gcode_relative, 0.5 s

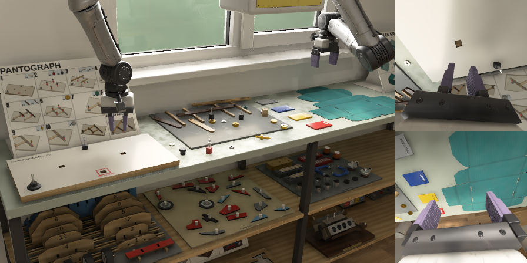R 165 -447 189, 0 0 -100, 0 -100 0, 94. L 75 511 100, -1 1 -100, 41 91 0, 29. Base. Camera -1130 929 600, 80 -47 -38, -50 -87 2

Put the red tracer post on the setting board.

T2 G91 G1 X-57.5 Y-114.1 Z0.6 A-0.2 B-0.3 C-29.5 S28.8
